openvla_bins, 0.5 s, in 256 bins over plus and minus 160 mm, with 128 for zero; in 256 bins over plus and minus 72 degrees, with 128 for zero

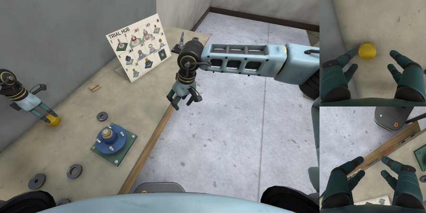R 90 -18 550, 0 57 82, -90 36 -25, 38, tips 19 -27 131, 19 27 131, -19 28 131, -19 -27 132. L -553 35 618, 1 58 82, 87 40 -30, 74, tips 19 45 131, 19 -45 131, -19 -45 131, -19 45 131. Base. Camera 622, 0 -57 -82

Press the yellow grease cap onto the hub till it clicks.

128 128 128 128 128 128 87 128 128 128 128 128 128 128 128 128 128 128 128 124 130 134 128 126 126 168 128 128 128 128 128 128 128 128 128 128 128 128 128 128 128
